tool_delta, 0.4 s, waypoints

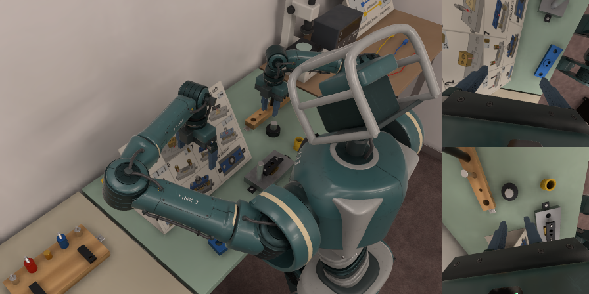R 176 919 1092, 0 100 -1, 74 -1 -67, 36. L -61 835 797, 0 100 0, 74 0 -67, 110. Base. Camera 1066, 1 71 70, 100 -1 0

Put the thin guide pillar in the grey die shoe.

R642416510500500500500 B500500500
